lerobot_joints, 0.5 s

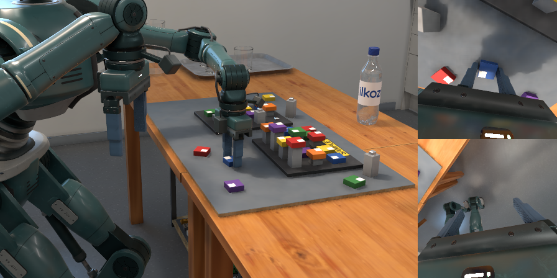R joints 82 71 -54 119 -78 116 -130, 355 -324 974, 0 0 -100, 0 -100 0, 110. L joints 77 32 -88 97 -101 87 103, 459 116 763, 0 0 -100, 62 -79 0, 42. Torso joints 278. Base. Camera 678 -1183 1308, -20 92 -35, 98 21 0
{"right_j1.pos": 81.6, "right_j2.pos": 70.9, "right_j3.pos": -53.9, "right_j4.pos": 118.9, "right_j5.pos": -78.1, "right_j6.pos": 115.8, "right_j7.pos": -130.1, "right_grip.pos": 100, "left_j1.pos": 77.1, "left_j2.pos": 32.5, "left_j3.pos": -88.0, "left_j4.pos": 97.4, "left_j5.pos": -101.4, "left_j6.pos": 86.8, "left_j7.pos": 103.1, "left_grip.pos": 39, "t1.pos": 277.6, "forward.pos": 0.0, "left.pos": 0.0, "turn_left.pos": 0.0}

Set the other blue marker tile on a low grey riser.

{"right_j1.pos": 81.6, "right_j2.pos": 70.9, "right_j3.pos": -53.9, "right_j4.pos": 119.0, "right_j5.pos": -78.0, "right_j6.pos": 115.8, "right_j7.pos": -130.1, "right_grip.pos": 100, "left_j1.pos": 77.7, "left_j2.pos": 32.8, "left_j3.pos": -87.6, "left_j4.pos": 98.0, "left_j5.pos": -101.0, "left_j6.pos": 87.3, "left_j7.pos": 103.3, "left_grip.pos": 25, "t1.pos": 277.6, "forward.pos": 0.1, "left.pos": 0.1, "turn_left.pos": 0.0}
